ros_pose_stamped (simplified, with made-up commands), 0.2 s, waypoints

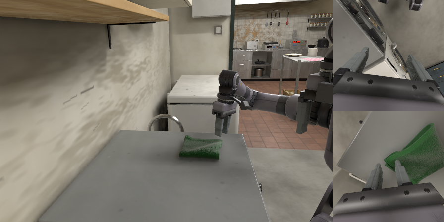R 261 -481 58, 8 -6 -100, 98 16 7, 34. L 398 -69 220, 0 0 -100, 0 100 0, 94. Camera 932 122 434, -54 -79 -31, -82 58 -4
right_pose: {position: {x: 0.2610, y: -0.4812, z: 0.0583}, orientation: {x: 0.649, y: 0.760, z: 0.005, w: 0.049}}
right_gripper: {position: 0.0340}
left_pose: {position: {x: 0.3975, y: -0.0688, z: 0.2201}, orientation: {x: -0.001, y: 1.000, z: 0.000, w: 0.000}}
left_gripper: {position: 0.0940}

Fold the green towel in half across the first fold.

right_pose: {position: {x: 0.2612, y: -0.4801, z: 0.0562}, orientation: {x: 0.750, y: 0.657, z: 0.018, w: 0.076}}
right_gripper: {position: 0.0280}
left_pose: {position: {x: 0.3976, y: -0.0687, z: 0.2200}, orientation: {x: -0.001, y: 1.000, z: 0.000, w: 0.000}}
